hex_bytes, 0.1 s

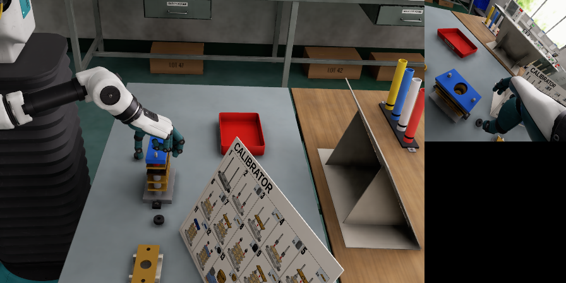R -117 690 907, 0 100 0, 98 0 21, 70, tips 15 4 124, 24 90 126, 7 89 125, -10 40 66, -22 39 59. Base. Camera 1683, 2 58 81, 100 -3 0

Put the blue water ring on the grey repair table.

8DE8047FB8007FF89643F800800800800800800800800800800800800800800800800800800
